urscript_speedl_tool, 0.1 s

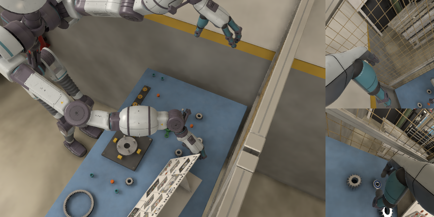R 143 1433 655, 0 100 1, 71 1 -70, 27, tips 24 25 133, 25 91 135, 8 54 93. L 187 789 820, 16 98 10, -90 10 43, 119, tips 21 14 152, 30 -130 154, 6 -130 154. Camera 1458, -1 84 54, 100 1 0

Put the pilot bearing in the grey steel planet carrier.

speedl(in_tool([0.005, 0.014, 0.052, -0.02, 0.03, 0.00]), a=5) # right
rq_move(197) # right
set_thumb([0.000, 0.000, 0.000]) # right
set_index([0.000, 0.000, 0.000]) # right
set_middle([0.000, 0.000, 0.000]) # right
speedl(in_tool([0.000, 0.000, 0.000, 0.00, 0.00, 0.00]), a=5) # left
rq_move(0) # left
set_thumb([0.000, 0.000, 0.000]) # left
set_index([0.000, 0.000, 0.000]) # left
set_middle([0.000, 0.000, 0.000]) # left
